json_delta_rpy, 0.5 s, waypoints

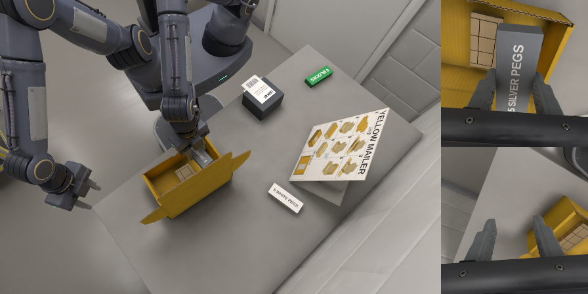R 357 -506 206, 14 9 -99, -64 77 -2, 44. L 382 -183 152, 17 3 -98, -14 99 1, 41. Base. Camera 699 -299 964, -32 21 -92, 55 83 0

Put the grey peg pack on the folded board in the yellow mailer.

{"right": {"position": {"x": 0.0, "y": 0.0, "z": -0.1}}, "left": {"position": {"x": 16.1, "y": -57.0, "z": -22.1}, "rotation": {"roll": -0.4, "pitch": 0.0, "yaw": -7.0}, "grip": 0.33}, "base": {"forward": 0.0, "left": 0.1, "turn_left": 0.0}}
